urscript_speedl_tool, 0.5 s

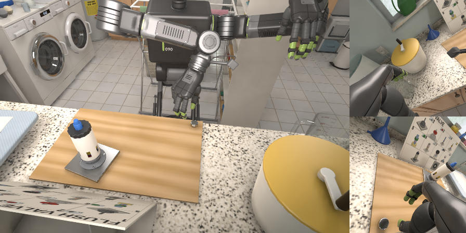R 50 457 519, 0 100 0, -63 0 -77, 42, tips 15 18 124, 23 75 126, 6 75 125, -10 40 66, -21 39 60. L 327 249 573, 0 100 0, 3 0 100, 96, tips 15 12 123, 21 -106 124, 4 -106 125, -13 -107 122, -28 -104 102. Camera 555, 1 68 73, 100 -1 0

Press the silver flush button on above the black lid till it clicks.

speedl(in_tool([0.022, -0.046, 0.071, 0.01, -0.01, -0.19]), a=5) # right
rq_move(143) # right
set_thumb([0.000, 0.000, 0.000]) # right
set_index([0.000, 0.000, 0.000]) # right
set_middle([0.000, 0.000, 0.000]) # right
set_ring([0.000, 0.000, 0.000]) # right
set_little([0.000, 0.000, 0.000]) # right
speedl(in_tool([0.000, 0.000, 0.000, 0.00, 0.00, 0.00]), a=5) # left
rq_move(0) # left
set_thumb([0.000, 0.000, 0.000]) # left
set_index([0.000, 0.000, 0.000]) # left
set_middle([0.000, 0.000, 0.000]) # left
set_ring([0.000, 0.000, 0.000]) # left
set_little([0.000, 0.000, 0.000]) # left
